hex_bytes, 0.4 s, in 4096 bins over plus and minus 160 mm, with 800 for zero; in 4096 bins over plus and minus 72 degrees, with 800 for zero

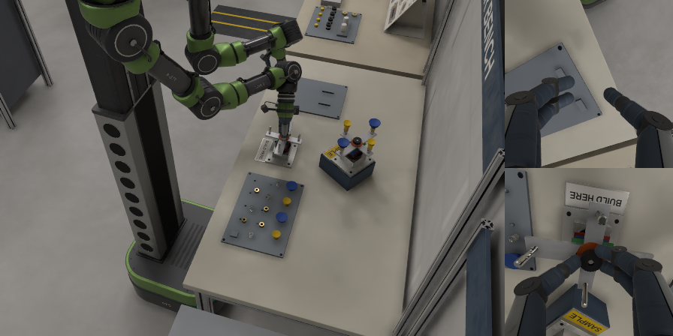R 122 1257 1230, 1 100 1, 5 -1 100, 18, tips 0 -17 145, 12 16 146, -12 20 147. L 99 1254 1575, 0 100 0, -67 0 75, 36, tips 0 27 145, 12 -26 147, -12 -26 146. Base. Camera 1374, 1 76 65, 100 -1 0

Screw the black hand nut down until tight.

8048027F78007FE81BF9D800800800800800800800800800800800800800800800B78800800800800800800800800800800800800
